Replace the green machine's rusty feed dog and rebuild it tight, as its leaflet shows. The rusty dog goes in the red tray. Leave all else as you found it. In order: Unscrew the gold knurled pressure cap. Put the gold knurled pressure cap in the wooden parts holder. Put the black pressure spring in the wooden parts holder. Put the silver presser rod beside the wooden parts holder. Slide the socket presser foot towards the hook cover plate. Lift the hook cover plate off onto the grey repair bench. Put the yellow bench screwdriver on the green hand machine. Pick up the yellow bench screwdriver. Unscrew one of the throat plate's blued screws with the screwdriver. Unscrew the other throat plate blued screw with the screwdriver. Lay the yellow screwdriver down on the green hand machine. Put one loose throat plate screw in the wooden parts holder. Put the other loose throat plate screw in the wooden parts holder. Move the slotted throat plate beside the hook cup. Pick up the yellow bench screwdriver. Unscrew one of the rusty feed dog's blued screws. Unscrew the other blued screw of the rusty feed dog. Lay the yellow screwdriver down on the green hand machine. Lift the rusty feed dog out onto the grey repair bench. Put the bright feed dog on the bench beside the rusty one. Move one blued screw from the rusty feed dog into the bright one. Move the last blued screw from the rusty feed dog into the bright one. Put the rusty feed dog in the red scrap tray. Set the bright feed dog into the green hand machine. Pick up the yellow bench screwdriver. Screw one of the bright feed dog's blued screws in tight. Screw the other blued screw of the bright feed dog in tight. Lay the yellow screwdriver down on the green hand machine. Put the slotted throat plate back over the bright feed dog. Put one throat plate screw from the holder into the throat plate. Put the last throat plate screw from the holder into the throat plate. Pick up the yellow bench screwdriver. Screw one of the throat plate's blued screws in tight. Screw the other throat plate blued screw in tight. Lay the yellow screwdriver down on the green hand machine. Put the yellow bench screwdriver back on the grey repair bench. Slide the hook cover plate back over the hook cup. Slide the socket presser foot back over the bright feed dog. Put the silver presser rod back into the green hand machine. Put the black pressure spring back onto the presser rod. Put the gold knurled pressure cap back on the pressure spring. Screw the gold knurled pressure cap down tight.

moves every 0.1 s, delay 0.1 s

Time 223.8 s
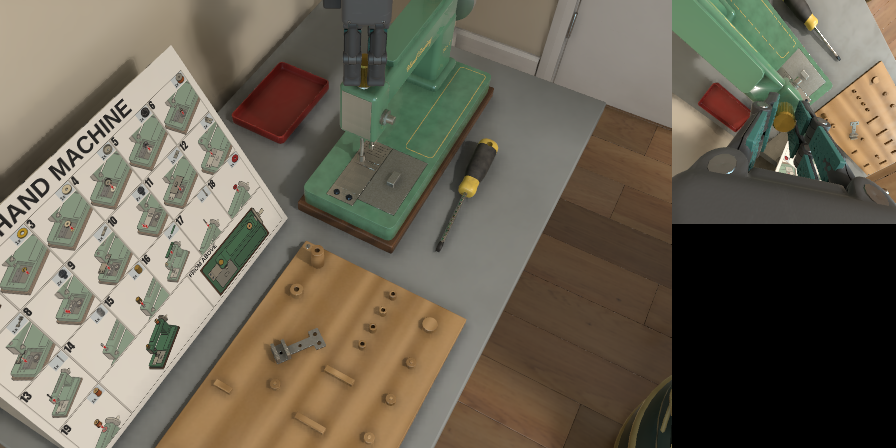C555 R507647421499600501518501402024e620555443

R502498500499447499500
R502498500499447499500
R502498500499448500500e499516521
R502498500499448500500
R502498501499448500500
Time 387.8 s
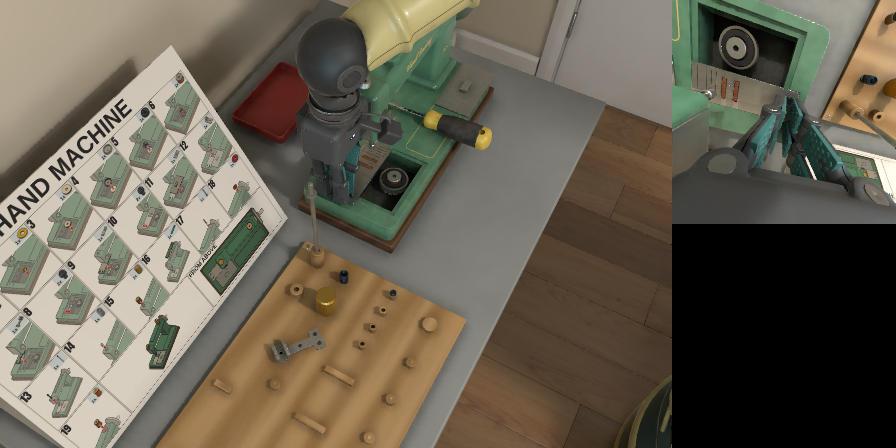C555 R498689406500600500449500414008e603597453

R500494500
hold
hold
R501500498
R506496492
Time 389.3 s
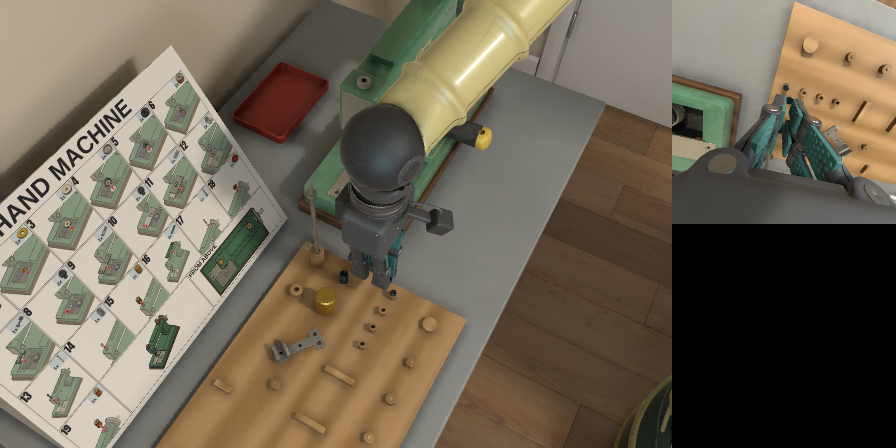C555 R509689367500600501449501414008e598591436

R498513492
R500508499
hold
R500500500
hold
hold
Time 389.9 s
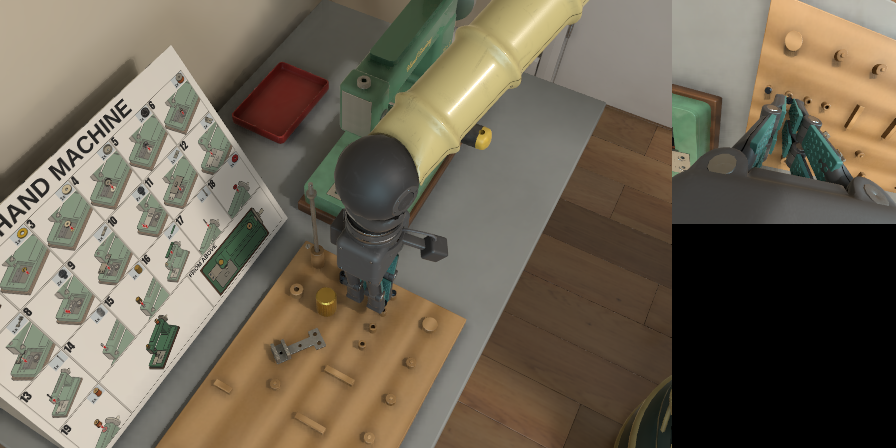C555 R509693365500600500449500414008e597594434

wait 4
R500500501
R500502501
R500504500
R500504499
R500503500
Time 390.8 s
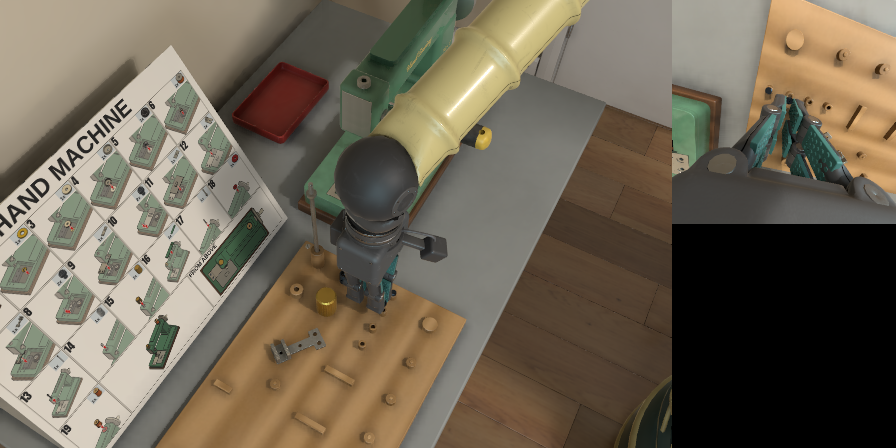C555 R509694365500600500449500414008e597595434

hold
R500501500
hold
R500502499
R500503500
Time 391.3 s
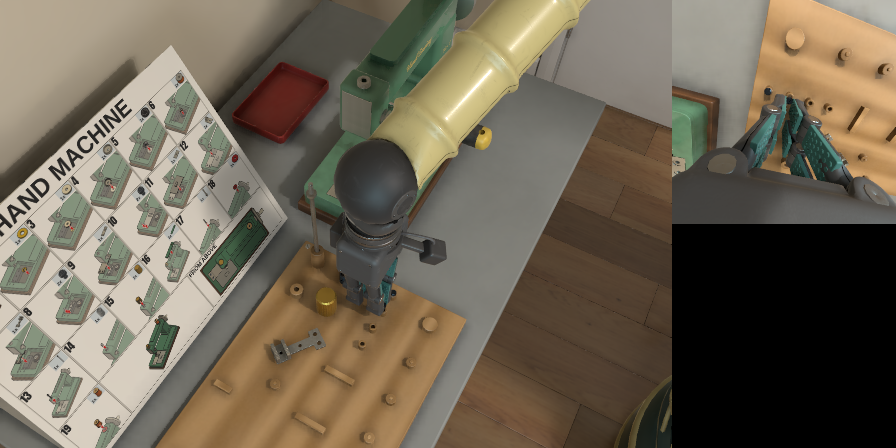C555 R508695365500600500449500414008e597595434

R501503500
R500498500
R500497500
hold
hold
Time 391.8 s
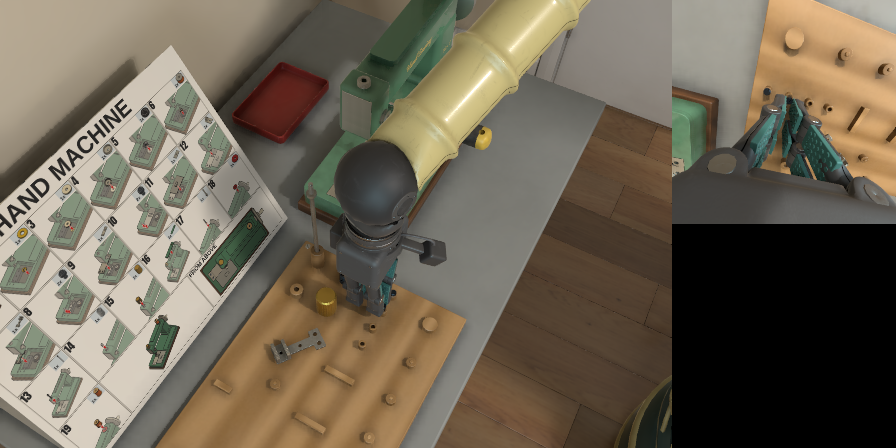C555 R509695365500600500449500414008e597595434

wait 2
R500499500
R500498500
R500498500
R501498500
R501499500
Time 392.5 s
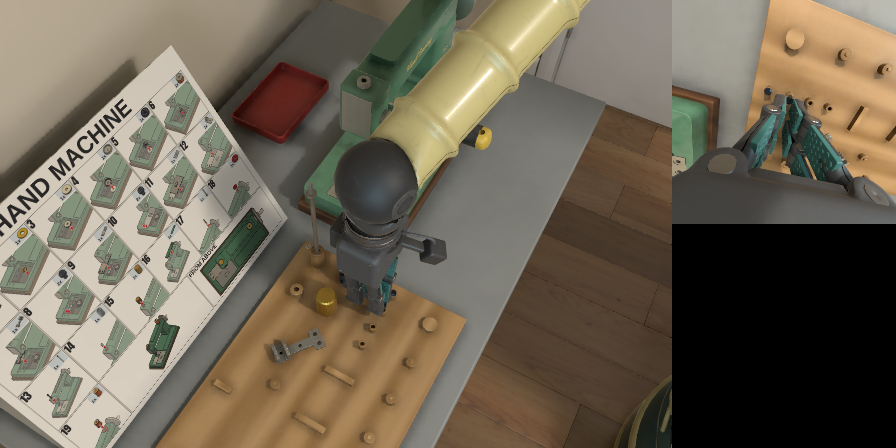C555 R509695365500600500449500414008e597595435

R500501500
hold
R500501500
R500501500
R500503500
R500500500
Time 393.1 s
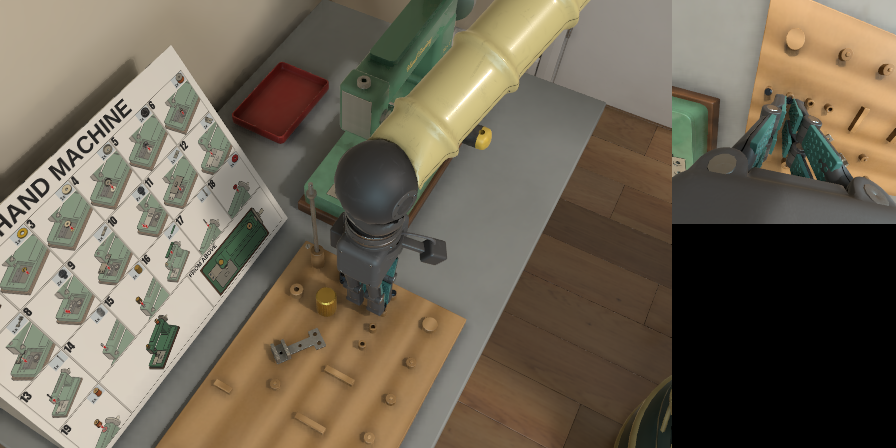C555 R509695366500600500449500414008e597595435

hold
hold
hold
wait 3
R500499500
R500498500
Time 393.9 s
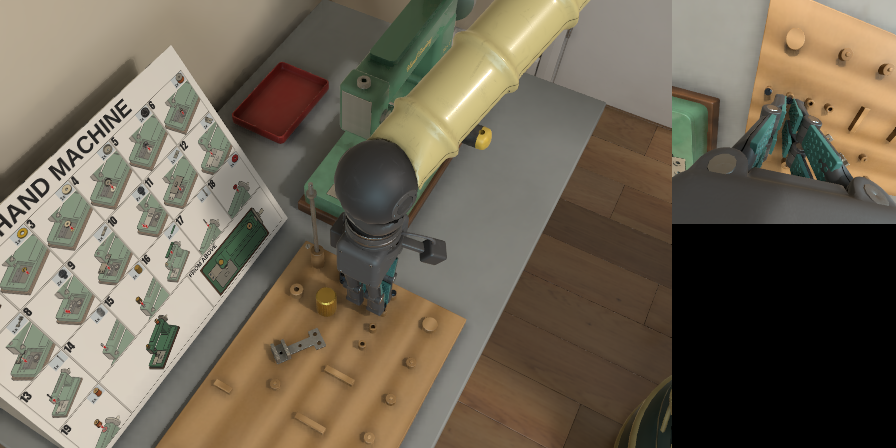C555 R509695366500600500449500414008e597595435

R500498499
hold
R500500499
R500501499
R500502500
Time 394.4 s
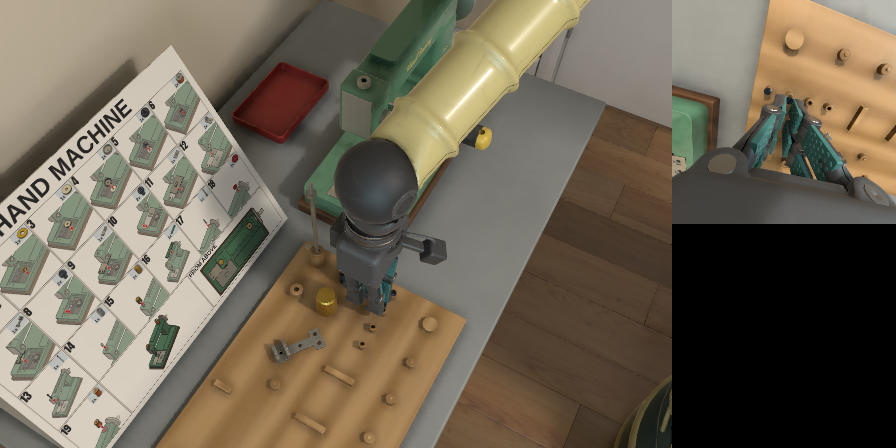C555 R508695365500600500449500414008e597595434

R500502500
R500502500
R500502500
R500503500
R500503500
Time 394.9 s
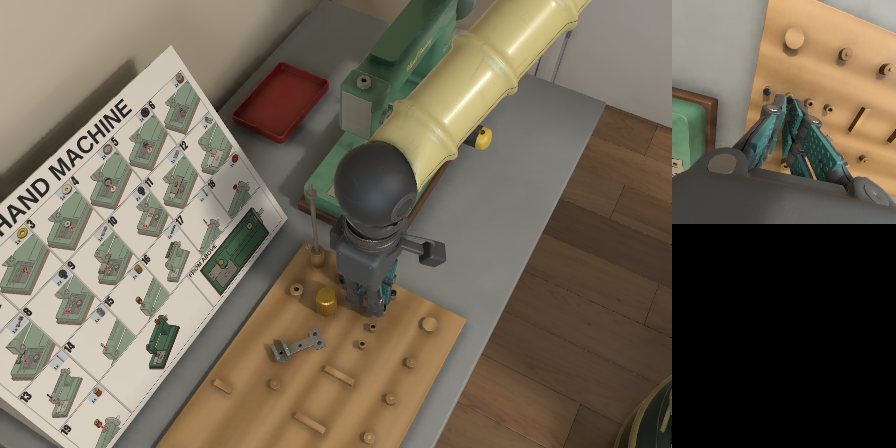C555 R508696365500600500449500414008e597596434

R500503500
R500500500
hold
hold
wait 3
R500499500500500500514
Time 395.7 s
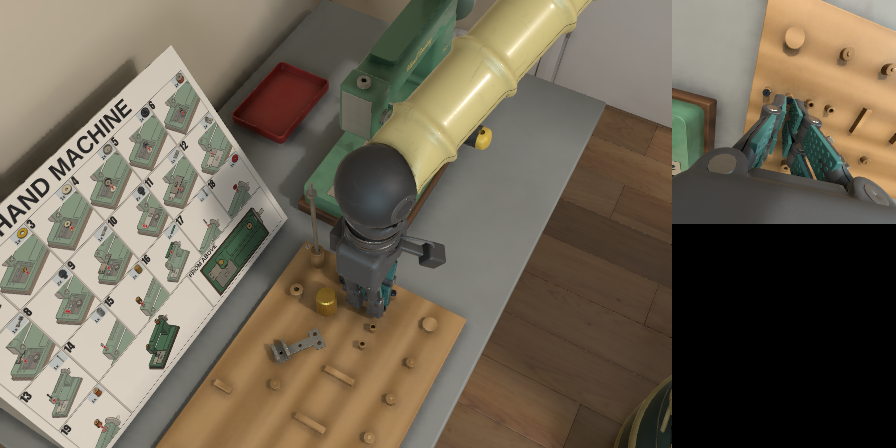C555 R508696365500600500449500414008e596596434

R500499500500500500510
hold
hold
hold
R501492500
R502481502500502501500
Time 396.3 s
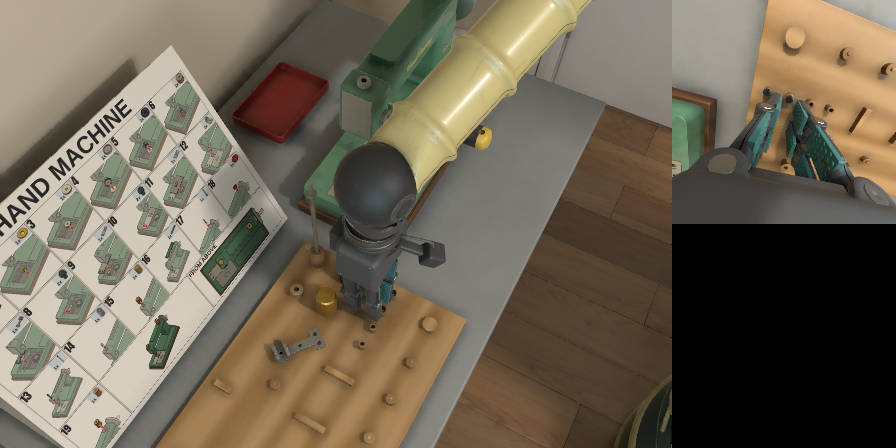C555 R508696365500600500449500414018e597595435

R507475514501511506500
R513474528502521512504
R518475538502528516500
R520476540502530517500e535440513
R520478539503531517500e534441500
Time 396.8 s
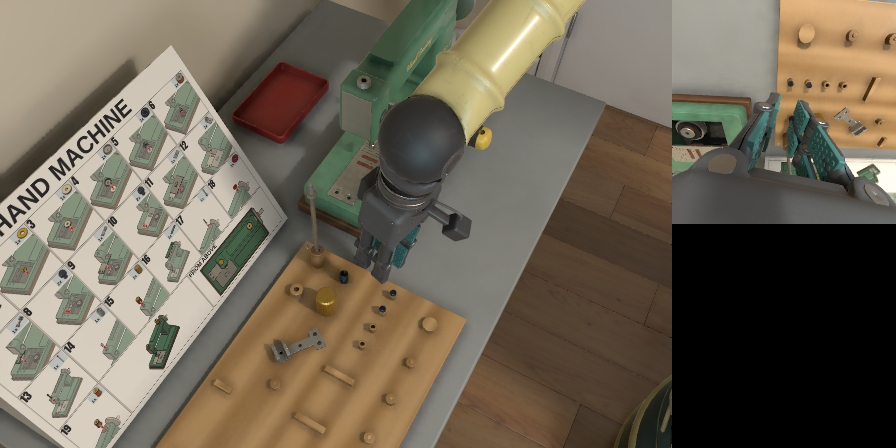C555 R515683379481598506424489436022e610571444

R518479537503532517500e531446489
R512486531504532516500e521456473
R504495523505532515500e509469457
R497503514506533514503
R493507508507533514500
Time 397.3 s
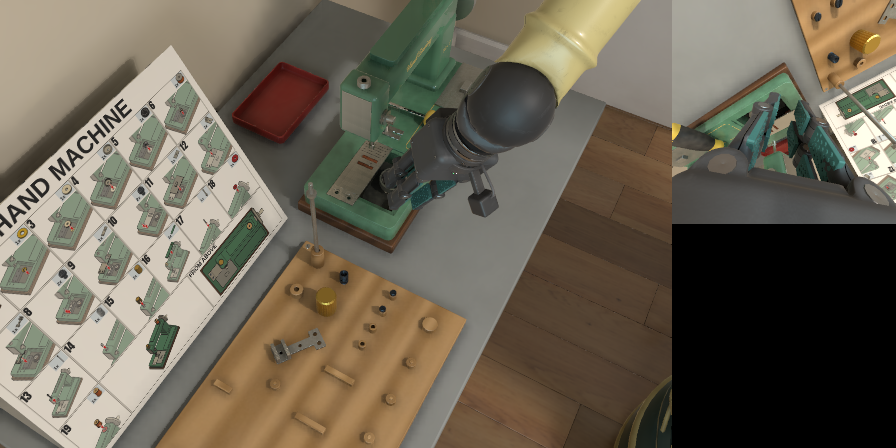C555 R521676396461587531408463487022e619550428

R492509507507533514495
R491510506507533514500
R491511505507533514500
R491511505507531513500e477531473
R491511508505522509500e480529491
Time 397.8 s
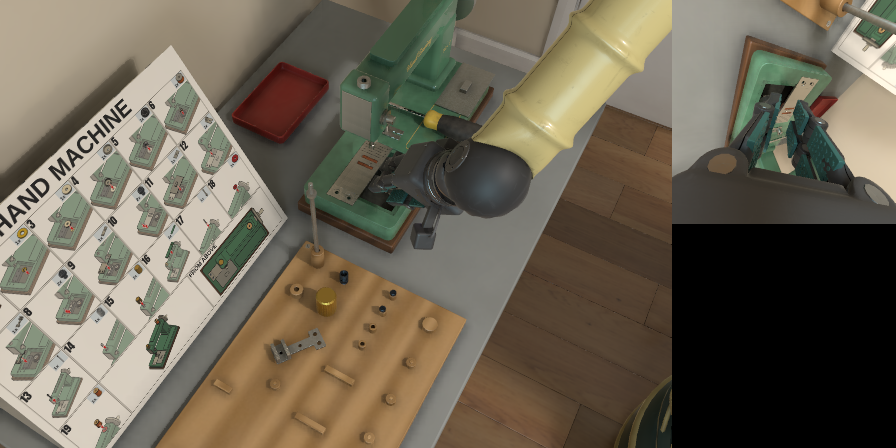C555 R517680400469571563429439535020e610559404

R491512513503511504500e487520498
R494507509
R498502502
R500500500
hold
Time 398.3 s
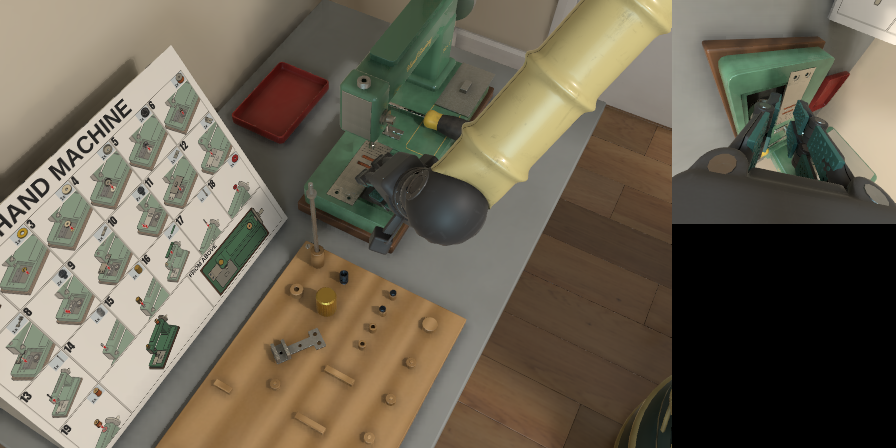C555 R513684404475567570438434542020e606564404

hold
R500502502
R499504505
R497505506
R497505506
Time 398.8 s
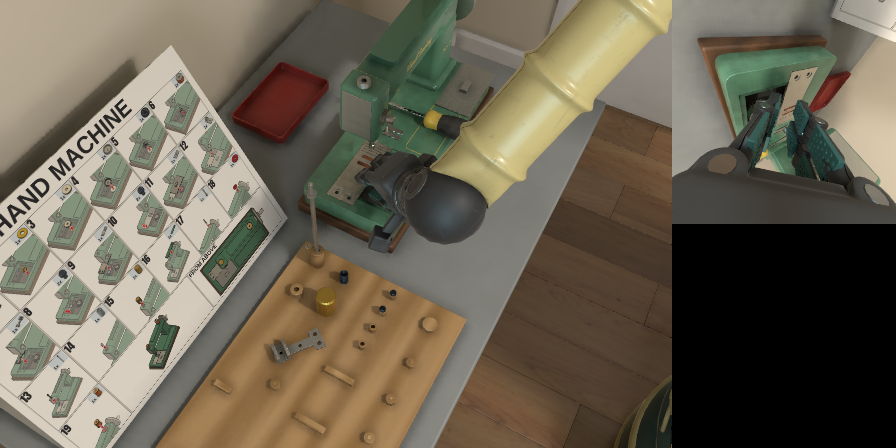C555 R513686406475567570438434542020e606565405

R498505506500500501500
R498505506
R498504505
R499503503
R499502502
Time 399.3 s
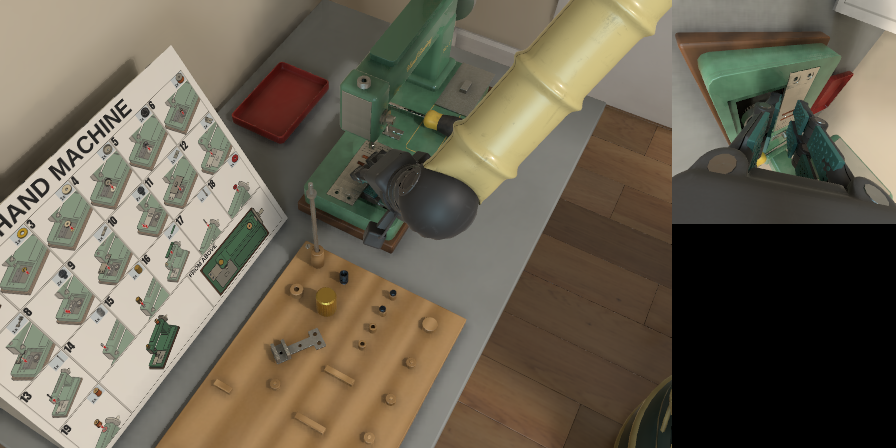C555 R512688409475567570439433542020e605567406

R499501503500500500503
R500500502501500502503
R501499500503500505495e500500499
R501497499504500506500e500501500
R501498500504500507492e500501499
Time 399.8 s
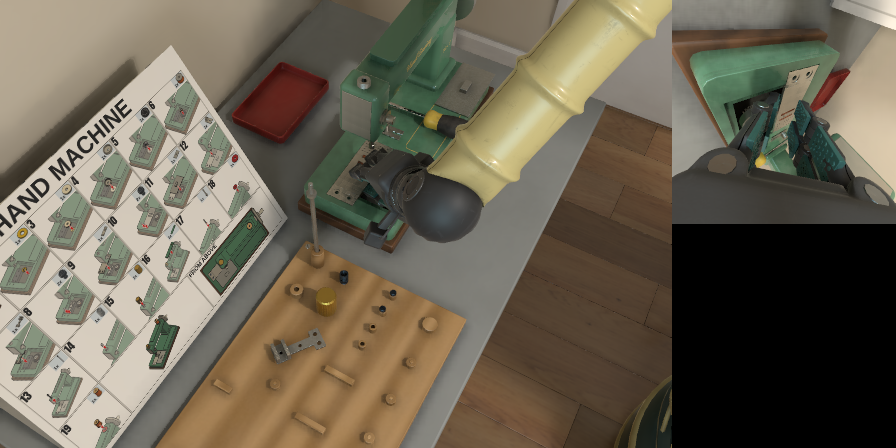C555 R512688410471563572443428540023e605567406

R501498499505500508500e498503500
R501498499506500510494e497505502
R502500499506500511500
R501500500506500511500e496506494
R501499499507500510500e494510501
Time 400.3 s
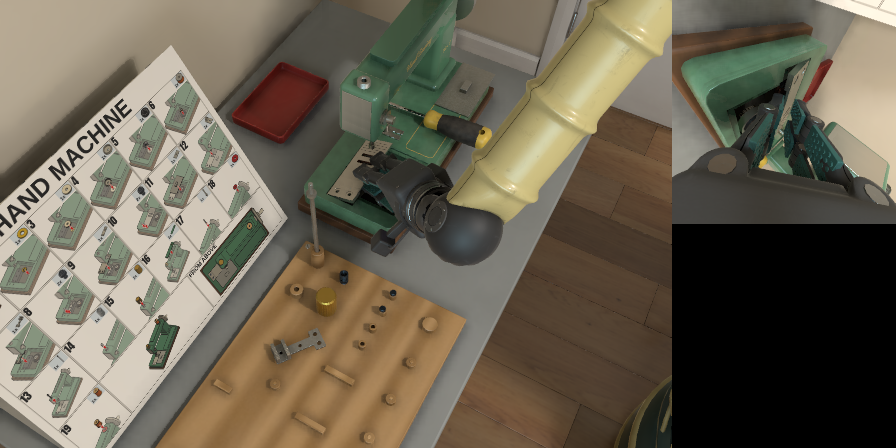C555 R512687409461549578458415532013e603569405

R501500500508499509496e493513504
R500501501509499508500e493515505
R500500501509499508500e492517506
R500501500506499506500
R501502500
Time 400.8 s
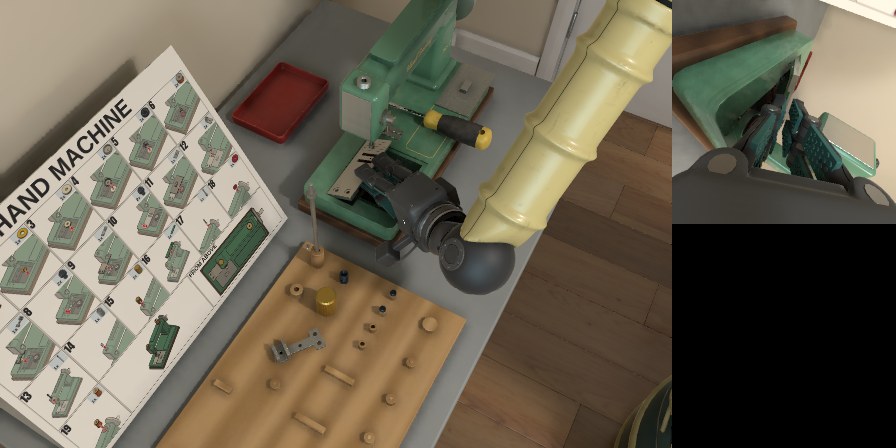C555 R512688409453531583470406518008e600576407

R501502500
R501501500500500500503
R500500500500500500503
R500499500500500500492
hold
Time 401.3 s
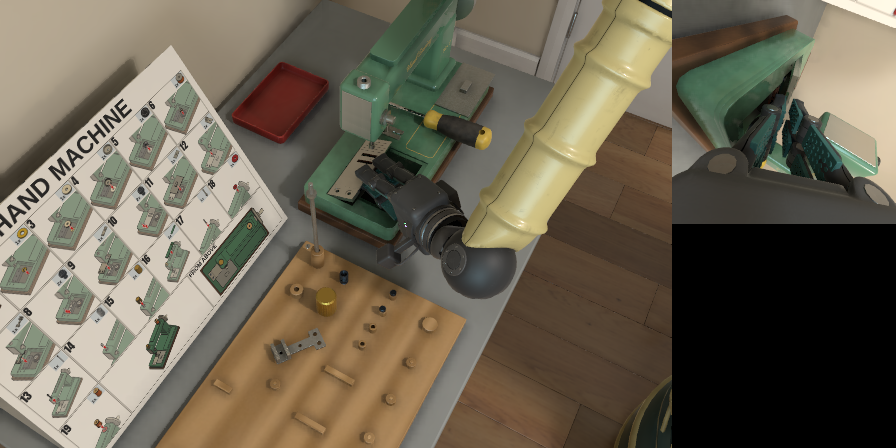C555 R513688409453531583471406518008e600577407

R500500500
hold
hold
hold
R501497500
R502494500
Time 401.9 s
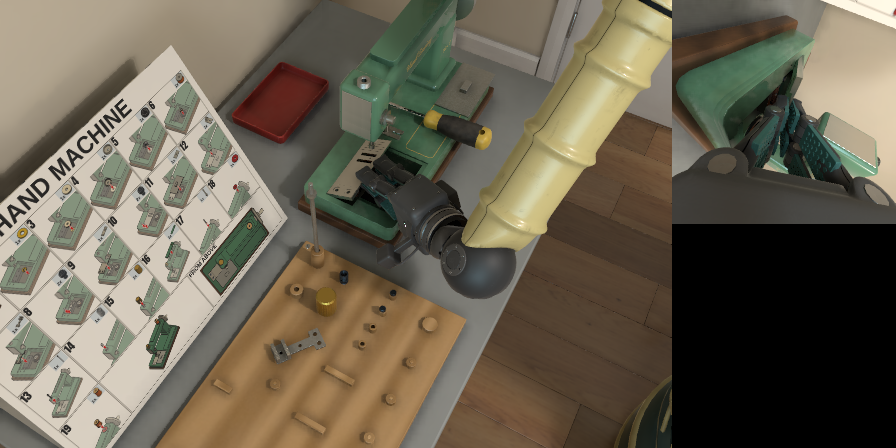C555 R513688409453531583471406518002e600576407

R508495497502500503500e501498500
R514498494504500506500e498504502
R516500492505499508500e496509505
R517500492505499508500e497506500
R520500491503499507500
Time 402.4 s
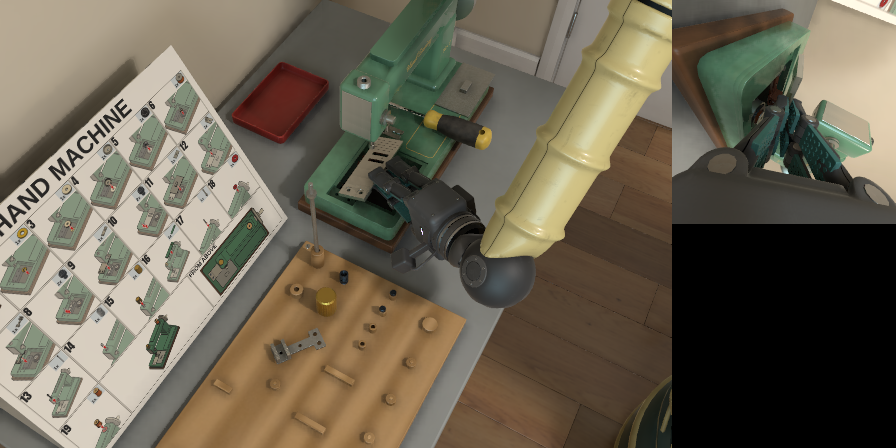C555 R519687407450522583479403513002e599578408

R521500490502499507500
R521501490502499506500
R520502492502499505500
R515504494501499504500
R510506495501499503500
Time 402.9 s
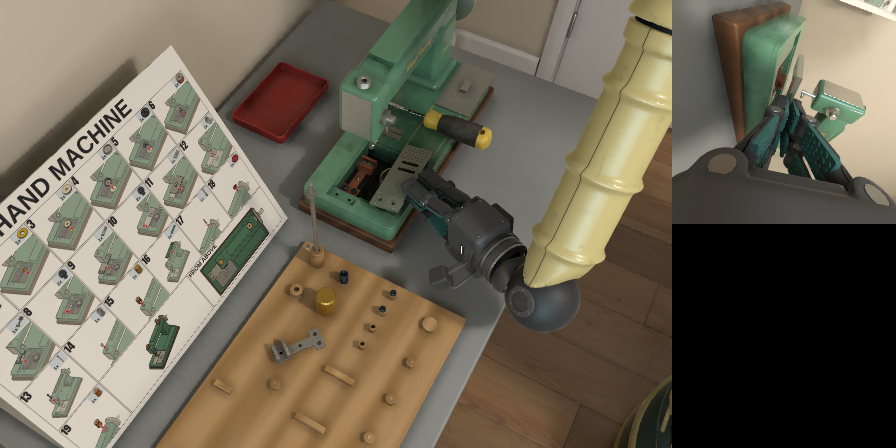C555 R530687402445513583490401509002e599578403

R505505498
hold
hold
hold
R500500500
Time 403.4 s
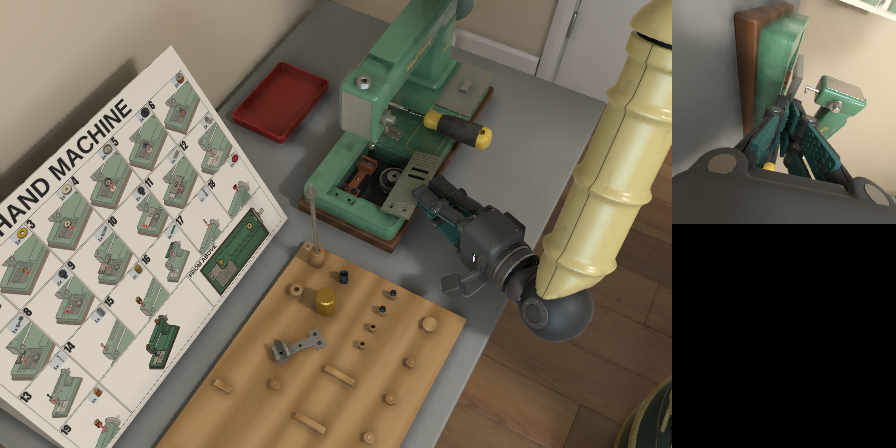C555 R532689401444512582492401508002e599579402

R500502500
R500503500
R500502500
R500502500
R500503500
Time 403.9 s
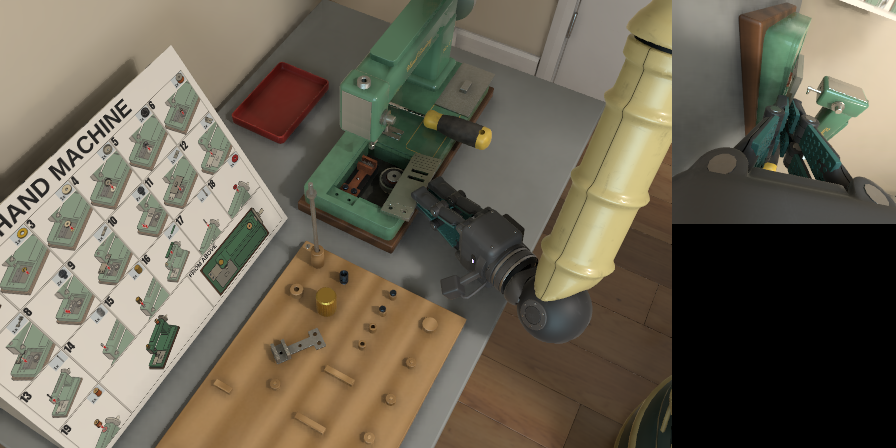C555 R531690401444511582492401508002e598580402

R500500500
hold
hold
hold
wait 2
R500499500500500500514
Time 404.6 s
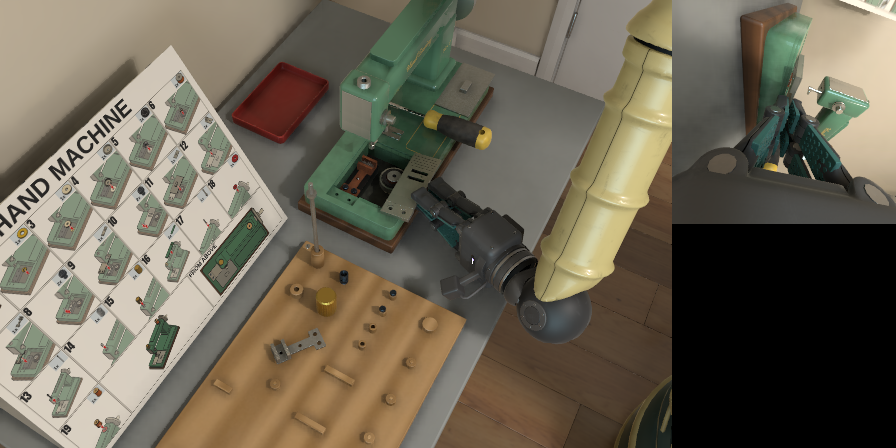C555 R531691401444512582492401508002e598580402

R500499500500500500512
hold
hold
hold
R504499494
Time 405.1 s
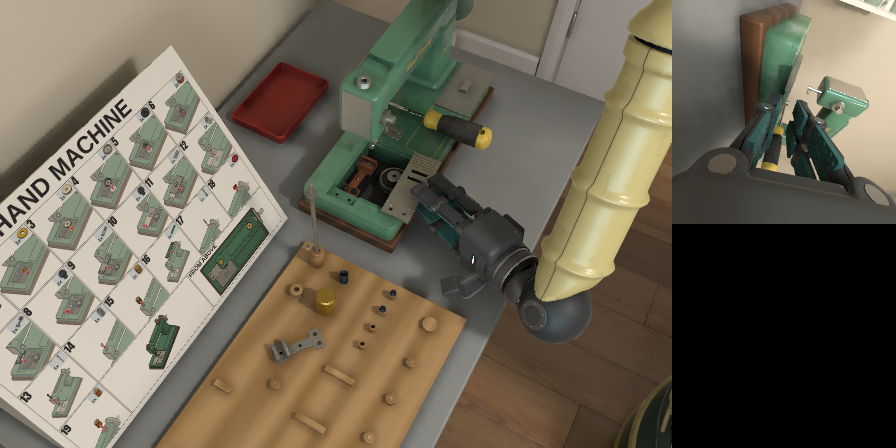C555 R531690401444512582491401508018e598580402

R511498484500500500510
R523494488500493501500
R535488504499482501523
R544486522498476500500
R547487532499474500509
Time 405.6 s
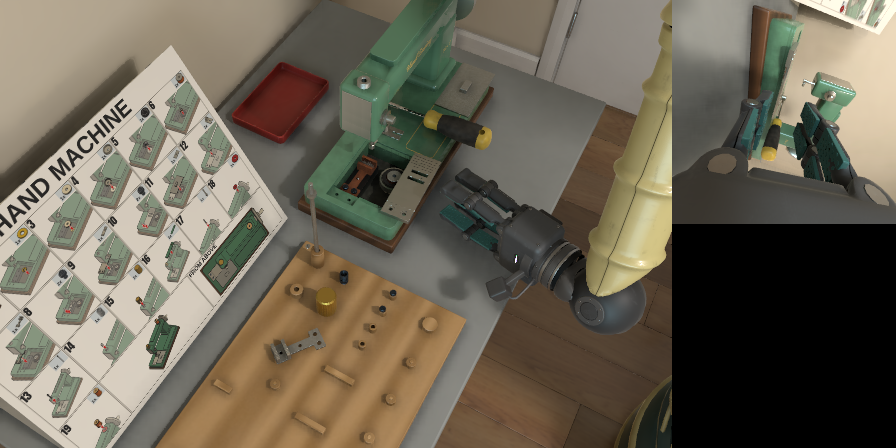C555 R546686401427512567490401508041e604568405

R539496537500480502500
R528505540501490503503
R517510537502497504500
R511509527502500503500
R506505515502501502500
